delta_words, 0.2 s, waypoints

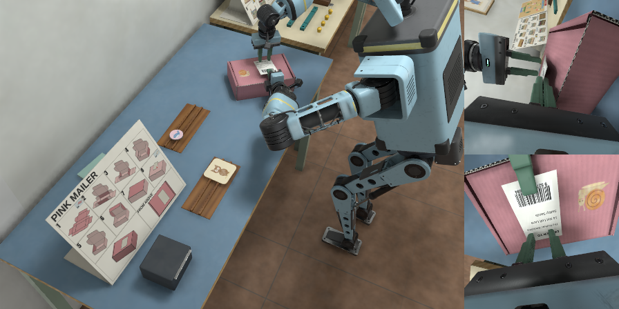R 134 1136 1478, -1 100 5, -97 0 -22, 28. L 152 1144 1393, -21 14 97, 3 99 -13, 0. Base. Camera 2041, 0 77 64, 100 0 0

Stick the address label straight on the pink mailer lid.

R down 6 L right 0 tipaway 0 close 1
